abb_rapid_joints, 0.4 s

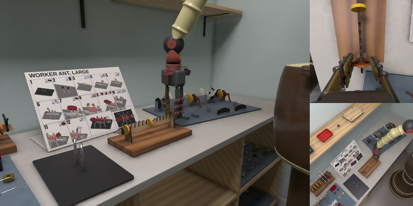R joints -52 26 47 79 -1 28 -58, 379 445 88, 0 0 -100, 94 34 0, 46. Torso joints 352. Base. Camera -431 849 338, 90 -36 -23, -37 -93 0
MoveAbsJ [-52.0,26.1,46.6,78.6,-0.5,28.4,-57.5], vmax, fine, tool0;
g_MoveTo 45.8;
Set_torso [352.3];
Set_base [0.0,0.0,0.0];

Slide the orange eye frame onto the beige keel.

MoveAbsJ [-52.0,26.7,46.7,78.2,-0.5,28.1,-57.6], vmax, fine, tool0;
g_MoveTo 42.0;
Set_base [0.0,0.1,0.0];
